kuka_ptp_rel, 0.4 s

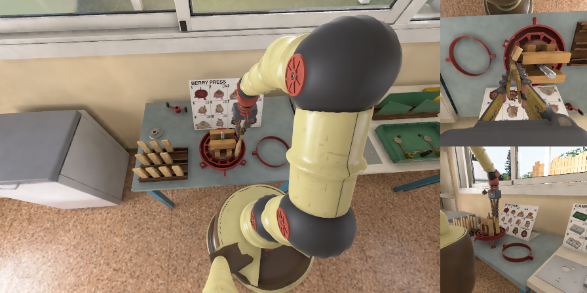R joints 15 -7 36 112 0 39 3, 430 -103 989, 0 0 -100, 31 95 0, 10. Torso joints 234. Base. Camera 35 166 1707, 44 -18 -88, -38 -93 0

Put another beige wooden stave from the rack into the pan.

PTP_REL {A1 -0.23, A2 0.71, A3 0.72, A4 -0.06, A5 0.02, A6 -1.37, A7 0.21}
GRIP(0.3)
